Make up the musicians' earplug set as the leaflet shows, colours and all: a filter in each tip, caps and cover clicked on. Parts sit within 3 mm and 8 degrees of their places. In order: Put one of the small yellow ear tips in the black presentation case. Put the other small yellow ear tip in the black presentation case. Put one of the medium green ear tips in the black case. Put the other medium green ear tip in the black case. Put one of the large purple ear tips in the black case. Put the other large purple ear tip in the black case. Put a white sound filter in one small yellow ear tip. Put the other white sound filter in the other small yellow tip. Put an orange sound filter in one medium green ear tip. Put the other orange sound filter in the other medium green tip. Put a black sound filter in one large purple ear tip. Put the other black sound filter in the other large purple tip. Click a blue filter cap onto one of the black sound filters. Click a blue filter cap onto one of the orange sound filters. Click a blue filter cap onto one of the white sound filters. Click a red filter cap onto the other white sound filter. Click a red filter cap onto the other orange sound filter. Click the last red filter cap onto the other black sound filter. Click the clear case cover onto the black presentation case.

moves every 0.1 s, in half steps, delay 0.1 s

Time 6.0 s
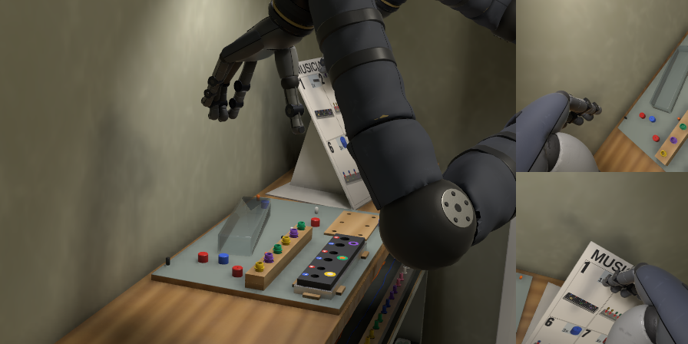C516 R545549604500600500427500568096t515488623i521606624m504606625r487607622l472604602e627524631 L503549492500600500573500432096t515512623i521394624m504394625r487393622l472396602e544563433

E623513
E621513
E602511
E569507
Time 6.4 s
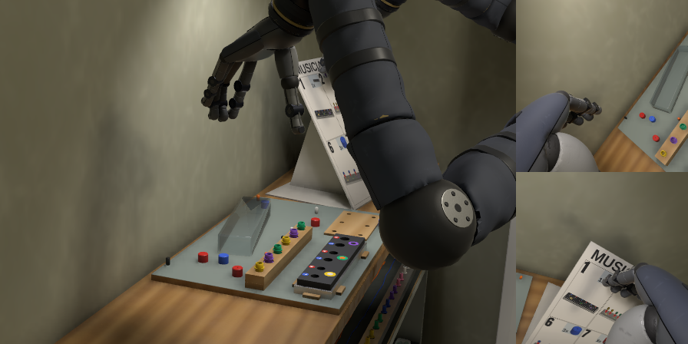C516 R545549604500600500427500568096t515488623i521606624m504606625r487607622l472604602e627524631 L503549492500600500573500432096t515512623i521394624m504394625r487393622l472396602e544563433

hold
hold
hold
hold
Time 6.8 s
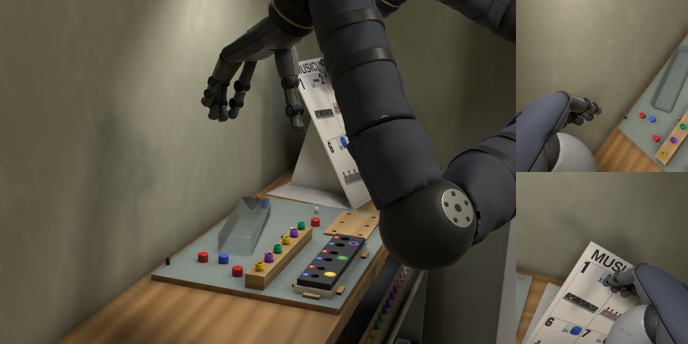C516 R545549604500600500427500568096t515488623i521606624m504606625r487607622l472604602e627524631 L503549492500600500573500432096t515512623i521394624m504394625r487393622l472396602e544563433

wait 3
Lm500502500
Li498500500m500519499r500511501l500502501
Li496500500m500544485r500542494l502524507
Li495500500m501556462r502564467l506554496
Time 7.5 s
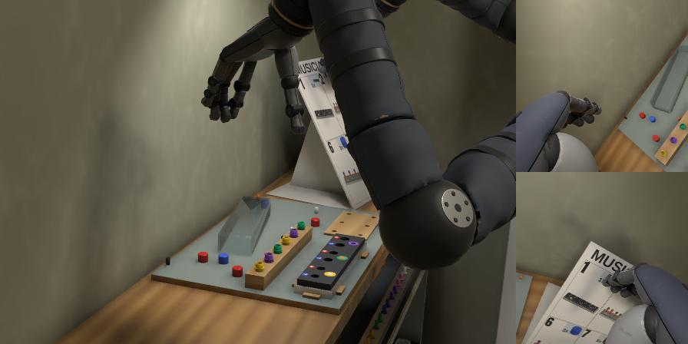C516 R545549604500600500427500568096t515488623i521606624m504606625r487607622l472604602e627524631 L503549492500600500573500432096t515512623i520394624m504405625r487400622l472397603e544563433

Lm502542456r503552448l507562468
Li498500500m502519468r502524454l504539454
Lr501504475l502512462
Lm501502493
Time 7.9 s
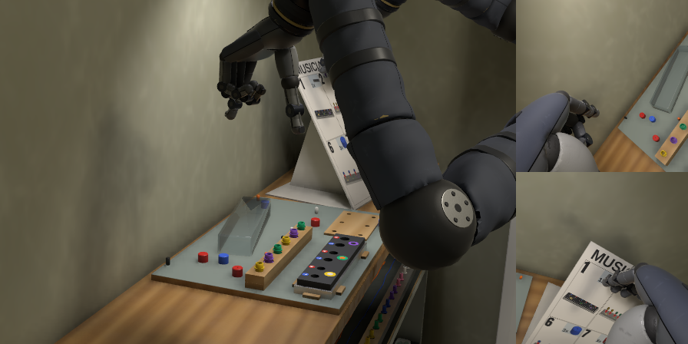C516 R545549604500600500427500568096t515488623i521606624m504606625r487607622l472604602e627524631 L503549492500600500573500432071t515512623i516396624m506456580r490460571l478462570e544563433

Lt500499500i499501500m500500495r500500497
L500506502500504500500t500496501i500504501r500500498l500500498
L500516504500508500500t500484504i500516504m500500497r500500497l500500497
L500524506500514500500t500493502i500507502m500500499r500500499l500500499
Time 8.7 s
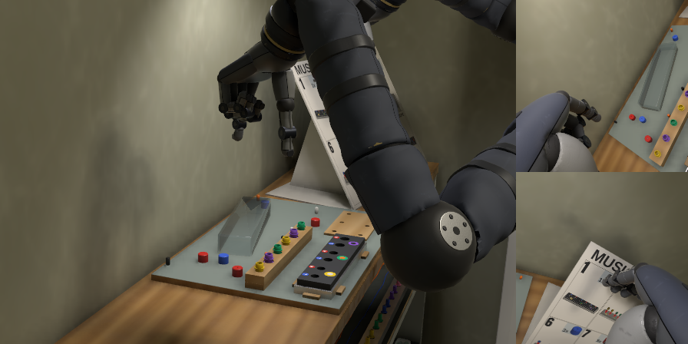C516 R545549604500600500427500568096t515488623i521606624m504606625r487607622l472604602e627524631 L503558494500600500561500421059t515504625i515404626m506457574r490460566l478461560e545570434

L500546512500526500500t500487501i500512501m500500499r500500499l501500499
L500548510500528500500t500497500i500504500m500499500r500500501l501500500
L500548512500528500500t500492499i500509499m500499500
L502548512500528500500t500493499i500508499m500500501
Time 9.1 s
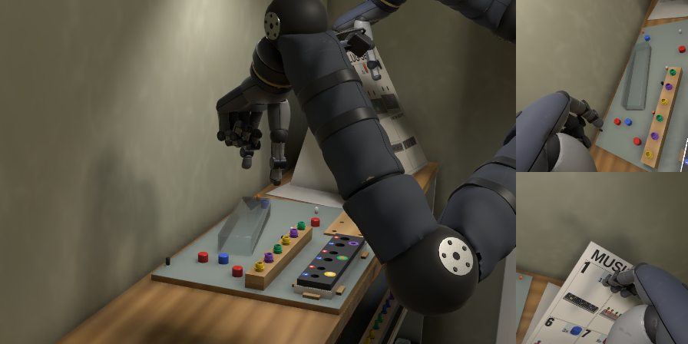C516 R545549604500600500427500568096t515488623i521606624m504606625r487607622l472604602e627524631 L503568496500600500544500410046t515495625i515412626m506456574r490460566l479461559e547577435

L502548512500528500500t500490500i500510500
L502546512500526500500t500489500i500512500
L500544510500524500500t500490500i500506500
L500540510500522500500t500491500i500505500
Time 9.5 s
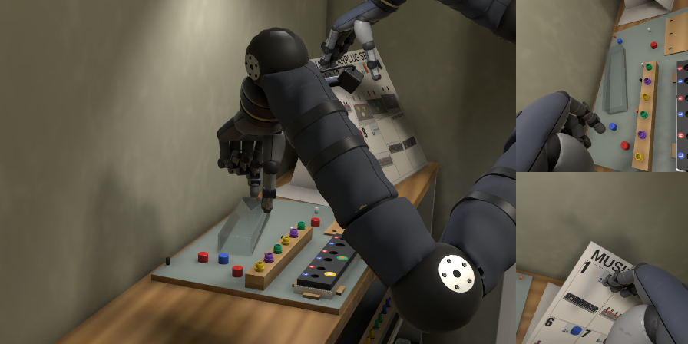C516 R545549604500600500427500568096t515488623i521606624m504606625r487607622l472604602e627524631 L503579499500600500524500403028t515484625i515425626m506456575r490460566l479461560e549583436

L500536510500522500500t500491500i500505500
L500530508500518500500t500492500
L500524506502514500500t500497500i500505500
L502516504502510500500t500497500i500505500
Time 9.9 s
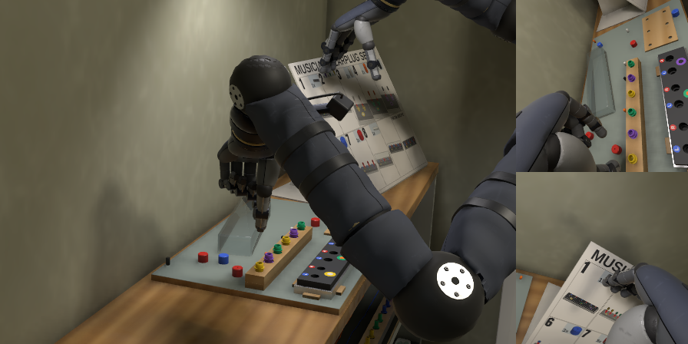C516 R545549604500600500427500568096t515488623i521606624m504606625r487607622l472604602e627524631 L503586501500600500509500400015t515474625i516430625m506456575r490460566l479461560e550585437

Lt501491498i501510498m500500498r500499498l500500499
Lt502479493i503520493m500500497r500500497l500500497
L500500500t500495499i500505499m500500499r500500499l500500499
Lt499507502i498494502m500500501r500500501l500500501
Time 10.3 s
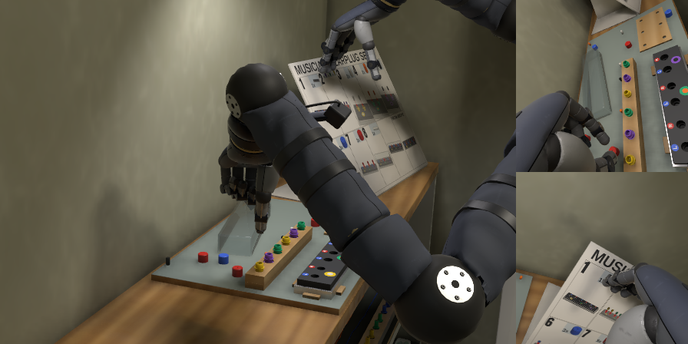C516 R545549604500600500427500568096t515488623i521606624m504606625r487607622l472604602e627524631 L504588501500600500506500400000t517460621i517445622m506456573r490460564l479461558e551586438

hold
hold
hold
hold
hold
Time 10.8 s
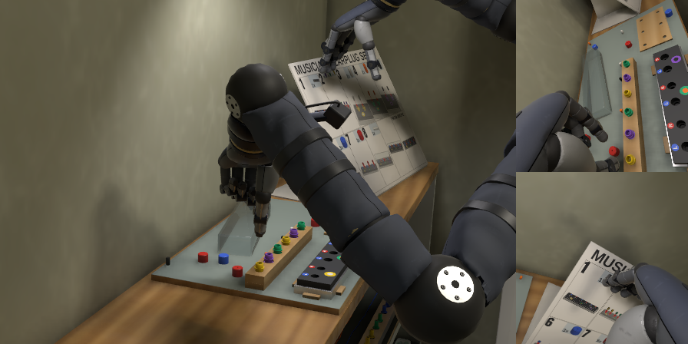C516 R545549604500600500427500568096t515488623i521606624m504606625r487607622l472604602e627524631 L503588501500600500506500400011t515472625i515436625m506456574r490460566l479461560e551587438

L500506498i500499500
L500516498
L502522498
L502526498
L502530498
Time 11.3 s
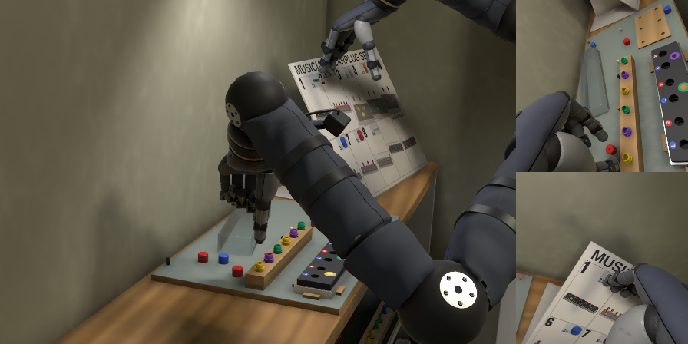C516 R545549604500600500427500568096t515488623i521606624m504606625r487607622l472604602e627524631 L504591501500600500506500400011t515472625i515435625m506456574r490460566l479461560e552589438

L502532498t500498500
L502530498t500499500i500501500
L500526498
L500522500
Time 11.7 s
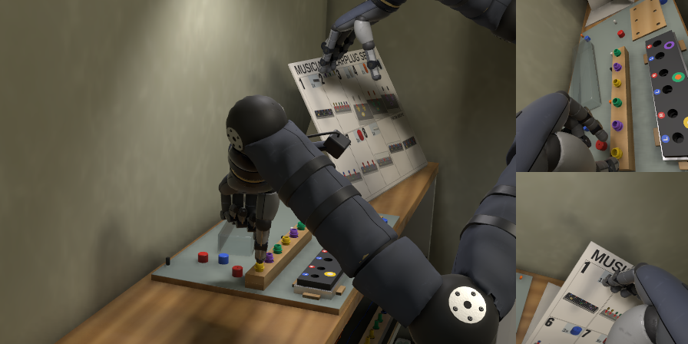C516 R545549604500600500427500568096t515488623i521606624m504606625r487607622l472604602e627524631 L504598500500600500506500400010t515471625i515435625m506456574r490460566l479461560e555593438

L502518500
L502510500
hold
hold
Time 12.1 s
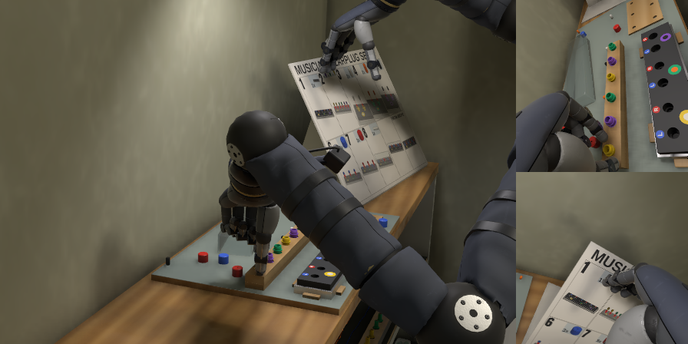C516 R545549604500600500427500568096t515488623i521606624m504606625r487607622l472604602e627524631 L504602500500600500506500400010t515471625i515436625m506456574r490460566l479461560e557595438

Lt500494500i500504500
hold
Li501504500
Lt500495500i501505500
Lt500495500
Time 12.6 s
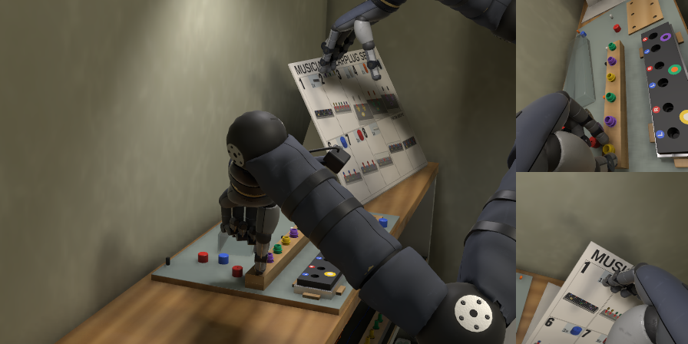C516 R545549604500600500427500568096t515488623i521606624m504606625r487607622l472604602e627524631 L504602500500600500506500400003t515465625i516439625m506456574r490460566l479461560e557595438

Lt500499500i500505500
Lt500496498i500503498
Lt501492497i501507497m500500497r500500497l500500497
Li501505498l501500497
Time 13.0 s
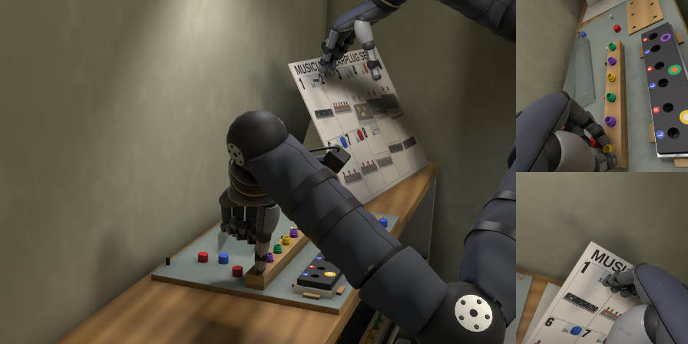C516 R545549604500600500427500568096t515488623i521606624m504606625r487607622l472604602e627524631 L504601500500600500506500400001t515465625i516442626m506456574r490460566l479461560e557594438

Lt500491497i501507498m500500497r500500497
Lt500492498m500500497r500500497l501499498
L500496500m500500497l500500498
L500490500m500500497r500500497l500500498
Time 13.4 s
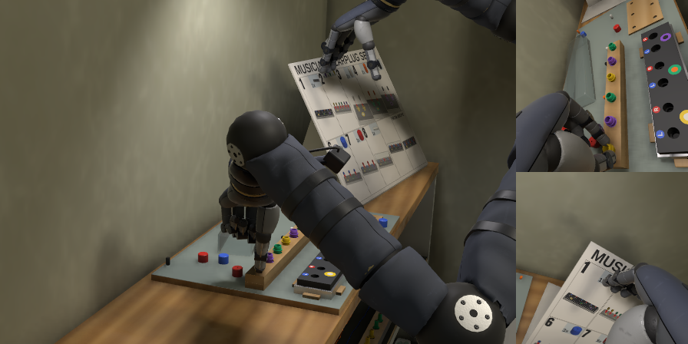C516 R545549604500600500427500568096t515488623i521606624m504606625r487607622l472604602e627524631 L504601500500600500506500400000t515463624i516442625m506456571r490460562l479460556e557595438

L500482500m500500497r500500497l500500498
L502478500
L502476500m500500497r500499498l500499498
L504474498
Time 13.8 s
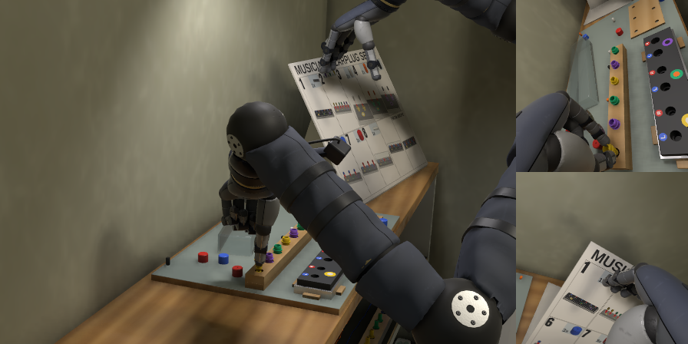C516 R545549604500600500427500568096t515488623i521606624m504606625r487607622l472604602e627524631 L504598500500600500506500400000t515463624i516442625m507456567r490460559l479460554e556593438

L512480496
L522488496t501492498r499498499e510494486
L530494493e518490476
L534498493e522496480
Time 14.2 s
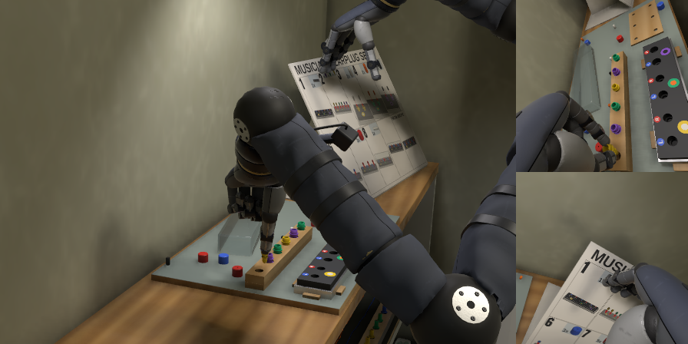C516 R545549604500600500427500568096t515488623i521606624m504606625r487607622l472604602e627525631 L507594499500600500506500400000t515463625i516442625m507456565r490459558l478459552e556591437

L532500493
L532500493
L532502495e522510492
L532504495e524498482
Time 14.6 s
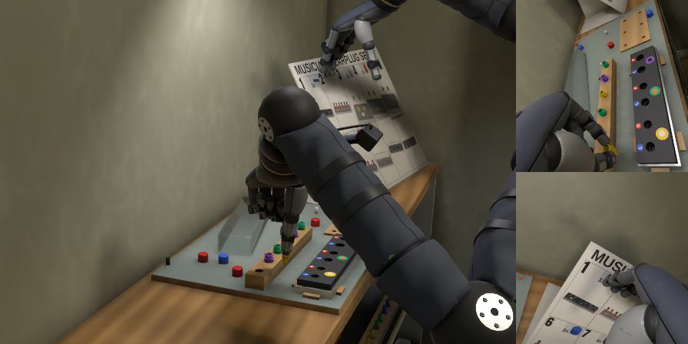C516 R545549604500600500427500568096t515488623i521606624m504606625r487607622l472604602e627524631 L514594498500600501506501400000t515463625i516442625m507456565r490458557l478459552e560593434

L530504495e524498482
L526504495
L522504496
L518502498
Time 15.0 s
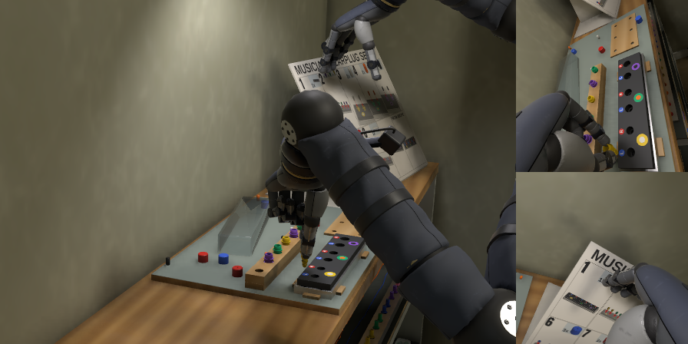C516 R545549604500600500427500568096t515488623i521606624m504606625r487607622l472604602e627524631 L520595497500600501506501400000t515463625i516442625m507456565r490458557l478459552e566593431

L512500498
hold
hold
hold
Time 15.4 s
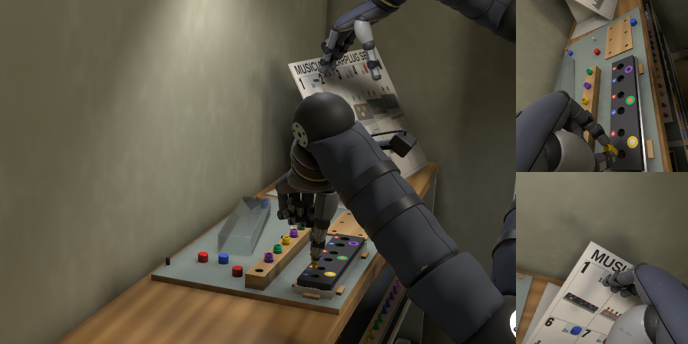C516 R545549604500600500427500568096t515488623i521606624m504606625r487607622l472604602e627524631 L523595496500600500506500400000t515463625i516442625m507456565r490458557l478459552e567595431

L502502500
L502506500
L502510500
L502510500
L500510500
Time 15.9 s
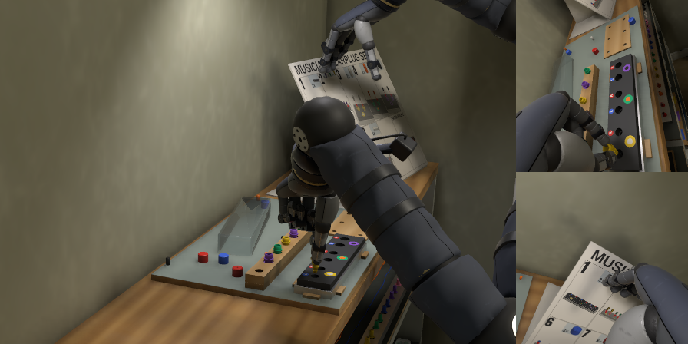C516 R545549604500600500427500568096t515488623i521606624m504606625r487607622l472604602e627524631 L523597496500600500506500400000t515463625i516442625m507456565r490458557l478459552e568595431

L500512500
L500510500
L500508500
L500508500
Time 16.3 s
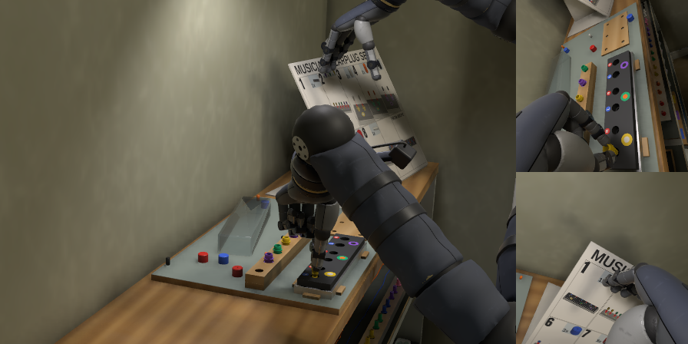C516 R545549604500600500427500568096t515488623i521606624m504606625r487607622l472604602e627524631 L523599496500600500506500400000t515463625i516442625m507456565r490458557l478459552e570597431

L502508500
L502506500
L500504500
L500504500
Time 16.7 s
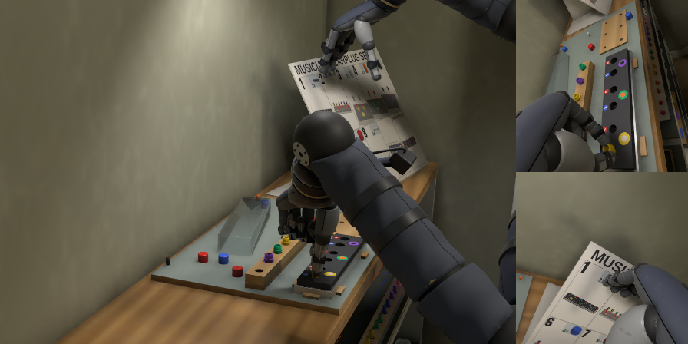C516 R545549604500600500427500568096t515488623i521606624m504606625r487607622l472604602e627524631 L523600496500600500506500400000t515463625i516442625m507456565r490458557l478459552e571597431

L500506500
hold
L500504500
hold
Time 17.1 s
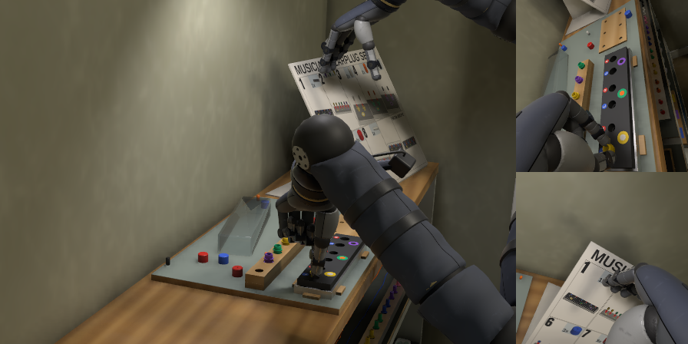C516 R545549604500600500427500568096t515488623i521606624m504606625r487607622l472604602e627524631 L523601496500600500506500400000t515463625i516442625m507456565r490458557l478459552e571598431

L502502500
hold
L500502500
hold
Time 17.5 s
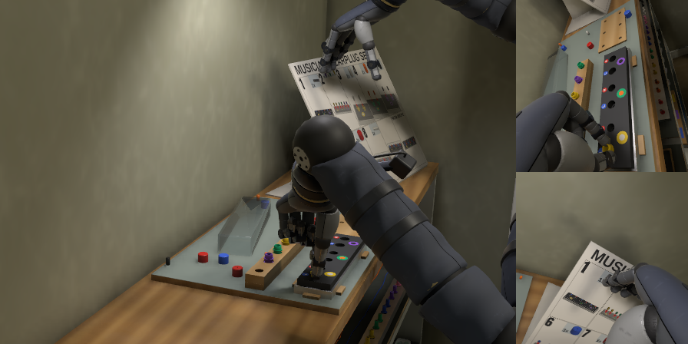C516 R545549604500600500427500568096t515488623i521606624m504606625r487607622l472604602e627524631 L523602496500600500506500400000t515463625i516442625m507456565r490458557l478459552e572598431

Lt501496499i500503499
Lt500501500i500501500
Lt500502500i500498500
Lt500503500i500497500
Lt500503500i499496500
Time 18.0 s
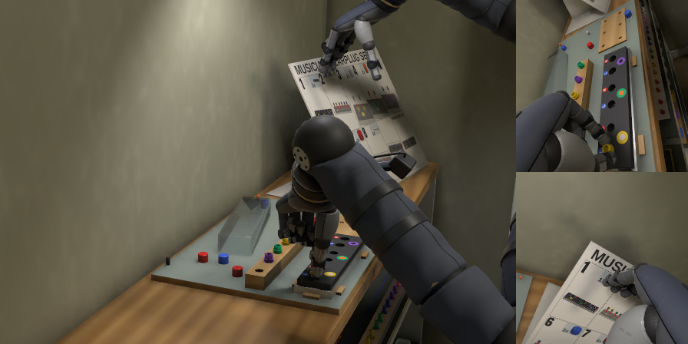C516 R545549604500600500427500568096t515488623i521606624m504606625r487607622l472604602e627524631 L523602496500600500506500400001t515465625i516441625m507456565r490458557l478459552e572598431

Lt500507500i499494500m500500502r500500502l500500502
Li499496500m500501505l500501504
Lt501507500i500498500m500500504r501503504
Li500501500m500499504r500502504l500500503
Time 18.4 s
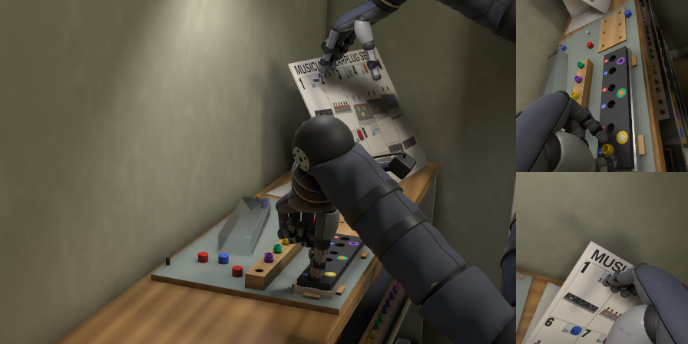C516 R545549604500600500427500568096t515488623i521606624m504606625r487607622l472604602e627524631 L523602496500600500506500400008t515469624i515436625m507456567r490458559l478460554e572598431

Lm499499504r500502504l500500502
Lm500500502r500501503
Lt500499500m500500502r500500502l500500502
Lt500498500m500500502r500500502l501500501
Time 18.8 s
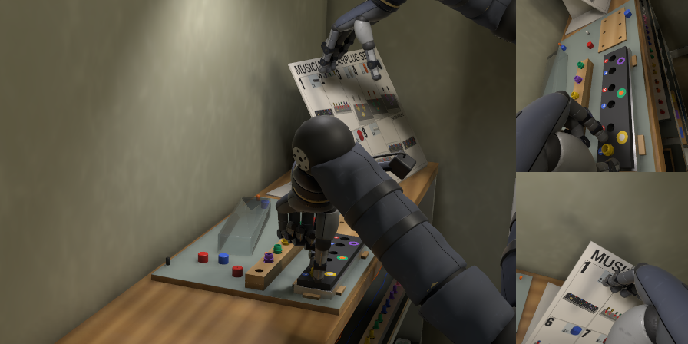C516 R545549604500600500427500568096t515488623i521606624m504606625r487607622l472604602e627524631 L523602496500600500506500400012t515473624i515436625m506456572r490461564l478460557e572598431

Lr500499502l501501502
Lt499498500i500501500
L500494500t499498500
L500486500t499497500
L500476502t500499500
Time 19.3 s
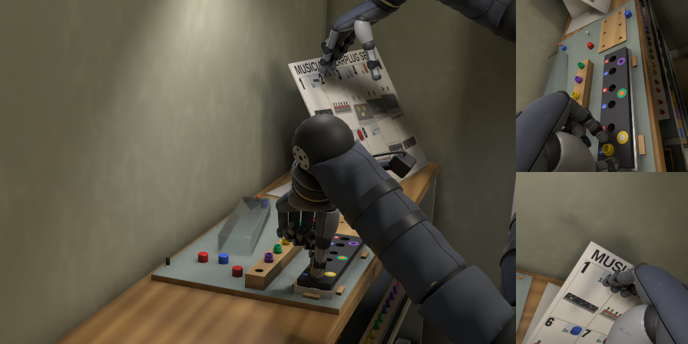C516 R545549604500600500427500568096t515488623i521606624m504606625r487607622l472604602e627524631 L523601496500600500506500400009t515471625i515436625m506456574r490460566l479461560e571598431

L500470504
L496476514
L491486530
L489494540
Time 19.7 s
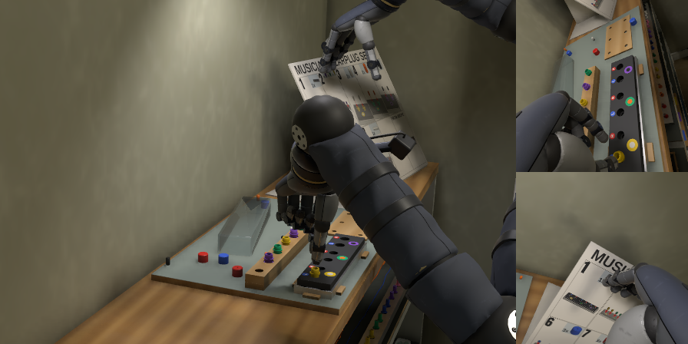C516 R545549604500600500427500568096t515488623i521606624m504606625r487607622l472604602e627524631 L523596498500600500506500400009t515470625i515437625m506456574r490460566l479461560e567595431

L487498546
L485500548t500501500i500499500
L485498550
L485496550
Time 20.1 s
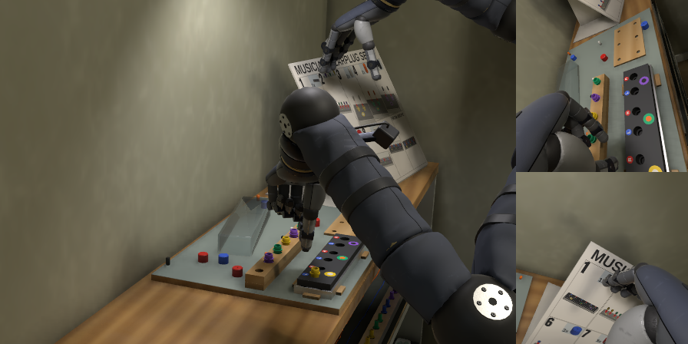C516 R545549604500600500427500568096t515488623i521606624m504606625r487607622l472604602e627524631 L520595509500600500506500400009t515470625i515436625m506456574r490460566l479461560e560590432

L485496550
L485498548
L485498546
L487500542
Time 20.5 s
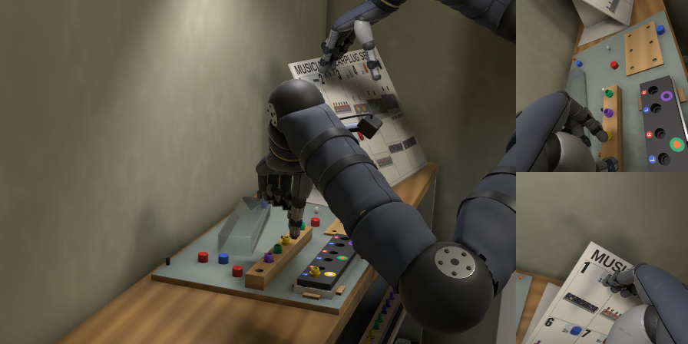C516 R545549604500600500427500568096t515488623i521606624m504606625r487607622l472604602e627524631 L516595520500600500506500400010t515471625i515436625m506456574r490460566l479461560e551581434

L491504534e476466504
L494510522e486478502
L496516512e498498502
L498516504e504508502
